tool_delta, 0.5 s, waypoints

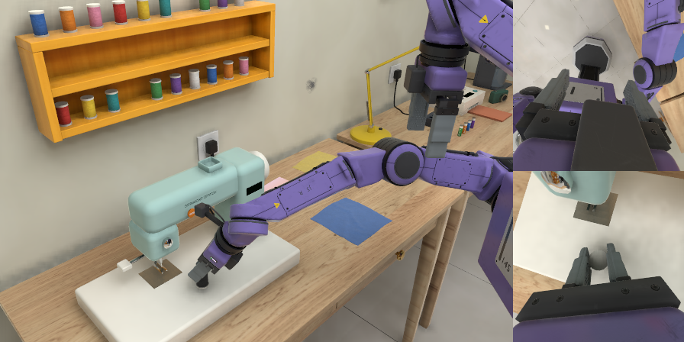R -128 696 782, -55 81 21, 36 0 93, 29. L 279 311 674, 0 100 0, 2 0 100, 94. Camera 1556, 0 49 87, 100 0 0

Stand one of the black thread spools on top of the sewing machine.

R545544392504499494497 L499500500
